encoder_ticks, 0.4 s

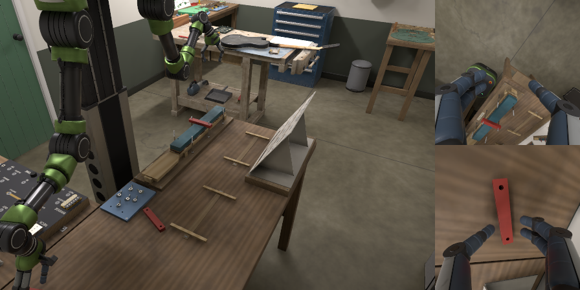R joints 69 18 72 1 -113 3, 258 -674 903, 9 -26 -96, 31 -91 28, 42, tips 0 -30 145, 12 29 146, -12 29 146. L joints 98 19 110 39 -108 131, 78 699 1148, 0 0 -100, 87 50 0, 71, tips 0 45 145, 12 -43 146, -12 -44 146. Torso joints 782. Base. Camera 967 -877 1787, -39 72 -57, 88 48 2
2829,2252,2862,2060,758,2077,42,0,-30,145,12,29,146,-12,29,146,3164,2267,3304,2488,824,3540,71,0,45,145,12,-43,146,-12,-44,146,782,0,0,2048

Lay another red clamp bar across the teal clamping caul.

2829,2268,2831,2061,753,2076,42,0,-31,145,12,29,147,-12,29,146,3164,2267,3304,2488,823,3540,71,0,46,145,12,-43,146,-12,-43,146,782,0,0,2048
